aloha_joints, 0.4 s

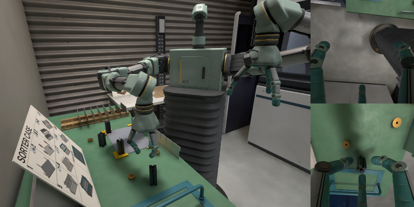R joints 84 19 -84 89 -134 115 91, 523 -58 119, -1 0 -100, -51 86 1, 45, tips 0 -30 146, 27 15 146, -27 15 146. L joints 112 58 -80 123 -115 136 -70, 362 272 320, 0 0 -100, 0 -100 0, 142, tips 0 82 147, 71 -41 147, -71 -41 147. Torso joints 404. Base. Camera 981 210 472, -85 -42 -32, -44 90 -3
[1.952, 1.004, -1.395, 2.147, -2.002, 2.368, -1.228, 1.00, 0.000, 0.082, 0.147, 0.071, -0.041, 0.147, -0.071, -0.041, 0.147, 1.463, 0.334, -1.471, 1.551, -2.331, 2.001, 1.580, 0.32, 0.000, -0.030, 0.146, 0.027, 0.015, 0.146, -0.027, 0.015, 0.146, 0.404, 0.000, 0.000, 0.000]

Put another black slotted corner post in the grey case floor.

[1.951, 1.002, -1.393, 2.147, -2.001, 2.368, -1.225, 1.00, 0.000, 0.082, 0.147, 0.071, -0.041, 0.147, -0.071, -0.041, 0.147, 1.447, 0.218, -1.478, 1.394, -2.350, 1.971, 1.598, 0.32, 0.000, -0.031, 0.146, 0.027, 0.015, 0.146, -0.027, 0.015, 0.146, 0.404, 0.000, 0.000, 0.000]
